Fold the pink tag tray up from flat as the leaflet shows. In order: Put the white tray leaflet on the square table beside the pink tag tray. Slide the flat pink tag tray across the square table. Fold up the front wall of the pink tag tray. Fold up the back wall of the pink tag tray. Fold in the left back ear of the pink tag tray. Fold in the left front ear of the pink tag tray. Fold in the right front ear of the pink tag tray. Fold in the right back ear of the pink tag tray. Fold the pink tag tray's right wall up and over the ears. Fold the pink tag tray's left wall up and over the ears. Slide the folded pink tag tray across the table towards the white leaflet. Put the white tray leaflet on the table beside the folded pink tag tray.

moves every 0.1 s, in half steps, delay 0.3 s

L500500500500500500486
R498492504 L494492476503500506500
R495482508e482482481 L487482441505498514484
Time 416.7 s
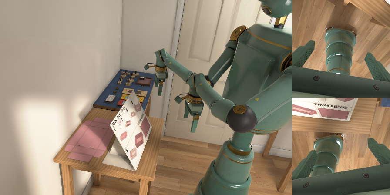C527 R532644562500600500489500599110e595616540 L566644476500600500489500599110e588589407

R491474511 L481476415508498517500
R489472509 L478476410510498519486
R489472513e474472480 L478476410510498519500
R491474515 L478476412508498519486
R491474513 L480476411508498521500
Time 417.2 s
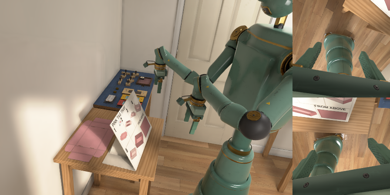C527 R530640564500600500489500599110e591612536 L562640461489599506488493599068e597587392

R491474513 L480474411508498521486
R491474513 L480474409510498519500
R489474513 L480474409510498519500
R493480509 L484480433505498516500
R496490504 L493490468
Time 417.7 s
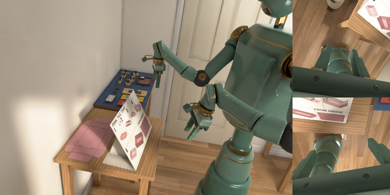C527 R527633568500600500489500599110e585605533 L556633437471595514489483598040e617580373

hold
hold
hold
R502500500
hold
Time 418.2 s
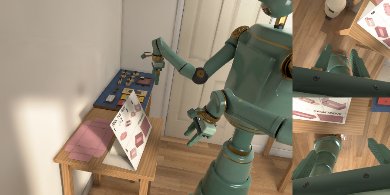C527 R526630569500600500489500599110e583603533 L554631428464592516489479597040e625576369

R504500502 L502498502
L502498502
R502498500
L502500500
hold
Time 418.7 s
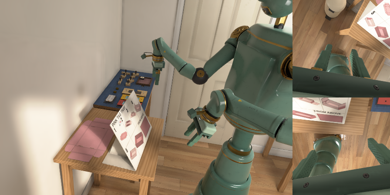C527 R526631569500600500489500599110e583603533 L554631429464592515489479597040e625576369

hold
R502500504502498500500
R505500512508494497500
R510498523515488493500
R517494533525482490500
R522488544533476485500e509512509
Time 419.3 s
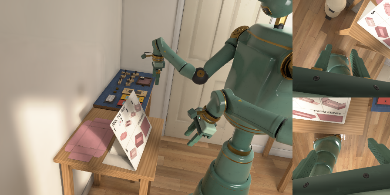C527 R527630570500600501488499599110e583603533 L554631429464592515489480597040e625576369

R525482554540470478500e509516513
R529472562546466472500e511516511
R532458567553462465500e513518511
R532440567560458457500e517520513
R531418562566456448500e519522512
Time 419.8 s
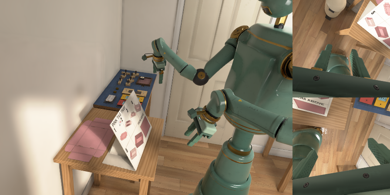C527 R532628581511595530466475591110e585606535 L554631429464592515489480597040e625576369

R530398550571458438500e521524514
R527376532576462425500e524526518
R518354504583466415500e526528520
R506332471588472408500e526528522
R486322435591480410500e520522526
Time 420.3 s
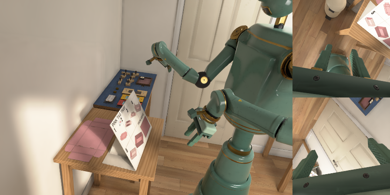C527 R540607596525552582421462548110e590612538 L554631429464592515489480597040e625576369

R466326411587486418500e507514534
R451342396582488429500e497506538
R442358385579490439500e490502541
R438372369580492445500e484496544
R441392349586496446500e482494546
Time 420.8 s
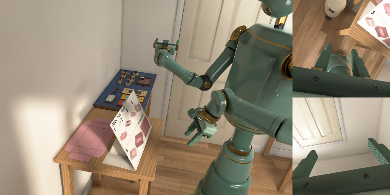C527 R536563582511463592402514517110e593616545 L554631428464592515489479597040e625576369

R447414328592502452500e484494548
R455444309599506455500e482492550
R462478296603508461500e482490552
R470514294608510469500e483486554
R477548301610510474500e483484554
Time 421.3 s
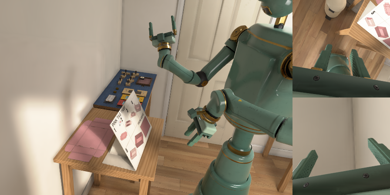C527 R521535543477412542417540538110e589614555 L554631428464592515489480597040e625576369

R480572319605504479500e478478550
R477582347594494478500e472472545
R472574380580482473500e465462537
R470562406567474466500e462456529
R476554426559472463500e460450524
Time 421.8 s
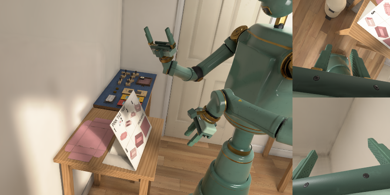C527 R514544492455420461428507570110e583610566 L554631429464592515489480597040e625576369

R489554441555472461500e462448523
R500556454555472461500e464446521
R511558467555472461500e466444521
R523558482555472463500e470444519
R532556497553474467500e471444519
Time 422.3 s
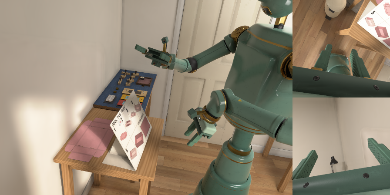C527 R508561470452470418414495551110e574597572 L554631428464592515489480597040e625576369

R539552511554474469500e473444518
R542546522552476471500e477444518
R545540534550476476500e479444514
R546532544548476478500e483448516
R545526552546478480500e485450513
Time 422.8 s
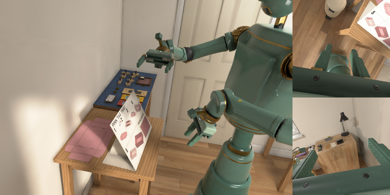C527 R515576468473526407404504529110e567584577 L554631429464592516489479597040e625576369

R543520556545480484500e489452513
R541514561541480486500e491454513
R538508563539482489500e493458513
R532502564537482489500e493456509
R527496560533484491500e495460508
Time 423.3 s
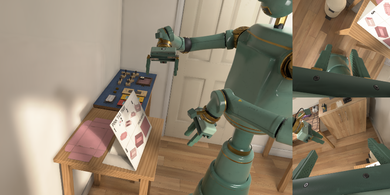C527 R527584481497564423402512514110e564572582 L554631428464592515489480597040e625576369

R523494558530484493500e497466508
R521492554526486496500e499472508
R516490549524488498500e499470506
R514492543520490498500e498474504
R511490537516490499500e498480502
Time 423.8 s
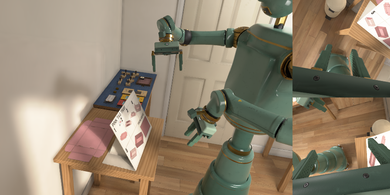C527 R534585497512584447401516504110e564563585 L554631429464592516489479597040e625576369

R509490531514492499500e498482500
R506492524512494499500
R506494518508496499500
R503496512504496500500
R503498506502498500500
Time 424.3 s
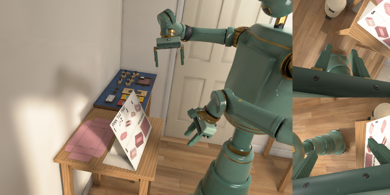C527 R537583507516591462401517498110e564558586 L554631429464592515489480597040e625576369

hold
hold
R500498500
B502501498
B506502494
B510503490
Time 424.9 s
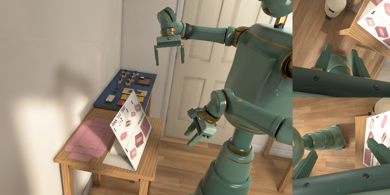C527 R537582509517592465402517497110e564557587 L554631429464592515489480597040e625576369

B514505487
B518506483
B521507480
B523508477
B525509475
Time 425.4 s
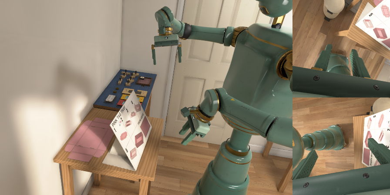C527 R532582511516592464401517500110e561557587 L546631430465592517493480598040e614576367

B527509474
B529509473
B529509472
B528509473
B527509474
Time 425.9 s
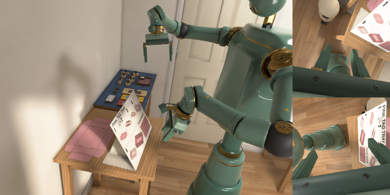C527 R520582516513592463402517509110e557557589 L526631434467592520502479598040e589576365

B525509476
B522508479
B519506482
B516505485
B512504488
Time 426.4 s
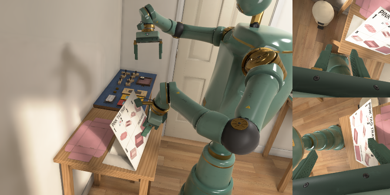C527 R509582522509592462403517518110e552557592 L507631440469592523511479597040e563576366

B507503492
B503501497
hold
hold
hold
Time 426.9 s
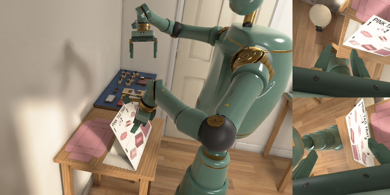C527 R505582525508592461404517522110e550557593 L500631443470592524515479597040e553576367

hold
R500500500
hold
hold
hold
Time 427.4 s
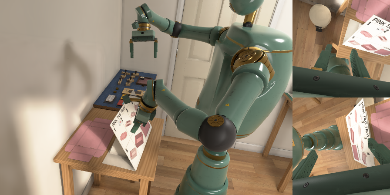C527 R505582525508592461404517522110e550557593 L500631443469592524515480597040e553576367

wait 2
R502504499 L500504500
R502512499e501504504 L502512499e500516500
R500522500e501512504 L503522501e500528500
R500532500e499522504 L500532500e500538500
R500540500e499530504 L498540501e500542500
